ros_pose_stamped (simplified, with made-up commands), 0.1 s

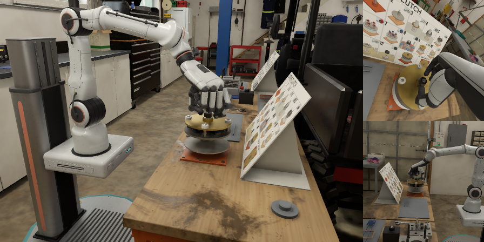R 592 -101 132, 0 0 -100, 92 -40 0, 24, tips 24 35 155, 24 98 156, 9 62 105, -14 57 94, -30 55 85. Base. Camera 718 -954 419, -23 91 -33, 97 25 1
pose: {position: {x: 0.5922, y: -0.1014, z: 0.1322}, orientation: {x: 0.835, y: 0.550, z: 0.002, w: 0.000}}
gripper: {position: 0.0238}
thumb: {thumb_x: 0.0237, thumb_y: 0.0349, thumb_z: 0.1549}
index: {index_x: 0.0235, index_y: 0.0984, index_z: 0.1564}
middle: {middle_x: 0.0088, middle_y: 0.0616, middle_z: 0.1053}
ring: {ring_x: -0.0141, ring_y: 0.0572, ring_z: 0.0938}
little: {little_x: -0.0300, little_y: 0.0551, little_z: 0.0845}
base: {forward: 0.0000, left: 0.0000, turn_left: 0.000}

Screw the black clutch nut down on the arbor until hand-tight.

pose: {position: {x: 0.5917, y: -0.1020, z: 0.1496}, orientation: {x: 0.835, y: 0.550, z: 0.002, w: 0.000}}
gripper: {position: 0.0338}
thumb: {thumb_x: 0.0207, thumb_y: 0.0259, thumb_z: 0.1659}
index: {index_x: 0.0215, index_y: 0.1074, index_z: 0.1684}
middle: {middle_x: 0.0088, middle_y: 0.0617, middle_z: 0.1047}
ring: {ring_x: -0.0142, ring_y: 0.0575, ring_z: 0.0934}
little: {little_x: -0.0297, little_y: 0.0550, little_z: 0.0845}
